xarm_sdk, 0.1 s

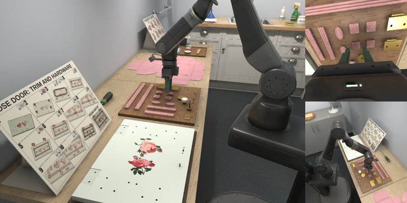R 522 -1 60, 0 0 -100, 33 -94 0, 39. Base. Camera -24 922 545, 51 -73 -46, -82 -57 0
arm.set_servo_cartesian([521.9, -1.2, 60.5, -179.8, 0.2, 19.3])
arm.set_gripper_position(305)
base.move(0.0, 0.0, 0.0)

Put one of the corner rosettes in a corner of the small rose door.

arm.set_servo_cartesian([522.0, -1.6, 37.8, -179.7, 0.3, 20.3])
base.move(0.2, -0.1, 0.0)
